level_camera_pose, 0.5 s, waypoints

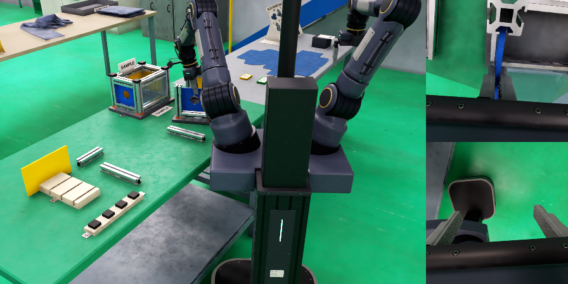R 532 537 1595, 0 100 0, 100 0 -4, 110. L -77 735 1791, 20 98 -4, 18 0 98, 5. Base. Camera 888, 0 49 87, 100 0 0
R633634649500600500600500496110 L481684698520598496518500598005 B500500500

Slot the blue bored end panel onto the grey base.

L481689698520598496518500598000
